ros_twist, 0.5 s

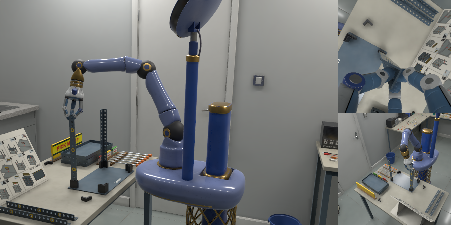R 519 191 357, -1 33 -94, 100 4 0, 0, tips 0 -9 146, 5 3 145, -5 3 146. Base. Camera -469 1615 738, 32 -93 -20, -94 -33 3

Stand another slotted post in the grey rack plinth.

twist: {linear: {x: 0.000, y: -0.013, z: -0.027}, angular: {x: 0.00, y: 0.00, z: 0.00}}
gripper: {position: 0.040}
thumb: {thumb_x: 0.000, thumb_y: 0.000, thumb_z: 0.000}
index: {index_x: 0.000, index_y: 0.000, index_z: 0.000}
middle: {middle_x: 0.000, middle_y: 0.000, middle_z: 0.000}
cmd_vel: {linear: {x: 0.000, y: 0.000}, angular: {z: 0.000}}
